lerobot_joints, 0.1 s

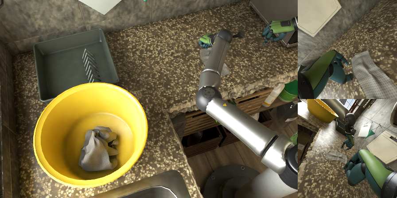R joints 73 82 -75 117 104 -37 -22, 499 -274 166, 21 21 -95, 64 71 30, 0, tips 22 44 81, 17 47 124, 6 43 74, -10 41 67, -22 39 60. L joints 81 6 -86 66 55 -61 45, 674 -86 83, 1 0 -100, -93 37 -1, 19, tips 15 -23 125, 15 -70 126, 6 -44 74, -10 -40 66, -22 -40 59. Camera 148 696 1073, 42 -31 -86, -61 -79 -1
{"right_j1.pos": 73.2, "right_j2.pos": 81.9, "right_j3.pos": -75.2, "right_j4.pos": 116.5, "right_j5.pos": 104.3, "right_j6.pos": -36.8, "right_j7.pos": -22.3, "right_grip.pos": 0, "right_thumb_x.pos": 21.5, "right_thumb_y.pos": 43.9, "right_thumb_z.pos": 80.6, "right_index_x.pos": 17.4, "right_index_y.pos": 46.6, "right_index_z.pos": 124.1, "right_middle_x.pos": 5.9, "right_middle_y.pos": 43.5, "right_middle_z.pos": 74.2, "right_ring_x.pos": -10.2, "right_ring_y.pos": 40.6, "right_ring_z.pos": 66.6, "right_little_x.pos": -22.0, "right_little_y.pos": 39.1, "right_little_z.pos": 59.8, "left_j1.pos": 80.7, "left_j2.pos": 5.8, "left_j3.pos": -85.6, "left_j4.pos": 65.6, "left_j5.pos": 54.6, "left_j6.pos": -60.7, "left_j7.pos": 44.7, "left_grip.pos": 20, "left_thumb_x.pos": 15.0, "left_thumb_y.pos": -22.7, "left_thumb_z.pos": 124.6, "left_index_x.pos": 15.0, "left_index_y.pos": -70.5, "left_index_z.pos": 125.6, "left_middle_x.pos": 6.3, "left_middle_y.pos": -43.7, "left_middle_z.pos": 74.3, "left_ring_x.pos": -9.7, "left_ring_y.pos": -40.0, "left_ring_z.pos": 65.8, "left_little_x.pos": -21.7, "left_little_y.pos": -39.5, "left_little_z.pos": 59.2}

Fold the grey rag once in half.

{"right_j1.pos": 75.0, "right_j2.pos": 87.3, "right_j3.pos": -72.1, "right_j4.pos": 117.0, "right_j5.pos": 110.0, "right_j6.pos": -42.4, "right_j7.pos": -25.2, "right_grip.pos": 0, "right_thumb_x.pos": 21.7, "right_thumb_y.pos": 44.4, "right_thumb_z.pos": 81.1, "right_index_x.pos": 16.9, "right_index_y.pos": 47.1, "right_index_z.pos": 124.5, "right_middle_x.pos": 5.9, "right_middle_y.pos": 43.5, "right_middle_z.pos": 74.1, "right_ring_x.pos": -10.1, "right_ring_y.pos": 40.5, "right_ring_z.pos": 66.8, "right_little_x.pos": -22.4, "right_little_y.pos": 38.9, "right_little_z.pos": 60.6, "left_j1.pos": 80.7, "left_j2.pos": 6.0, "left_j3.pos": -85.4, "left_j4.pos": 65.6, "left_j5.pos": 54.9, "left_j6.pos": -60.9, "left_j7.pos": 44.4, "left_grip.pos": 20, "left_thumb_x.pos": 14.9, "left_thumb_y.pos": -22.2, "left_thumb_z.pos": 124.7, "left_index_x.pos": 15.0, "left_index_y.pos": -70.5, "left_index_z.pos": 125.3, "left_middle_x.pos": 6.3, "left_middle_y.pos": -43.7, "left_middle_z.pos": 73.5, "left_ring_x.pos": -9.8, "left_ring_y.pos": -40.4, "left_ring_z.pos": 65.7, "left_little_x.pos": -21.4, "left_little_y.pos": -39.6, "left_little_z.pos": 59.0}
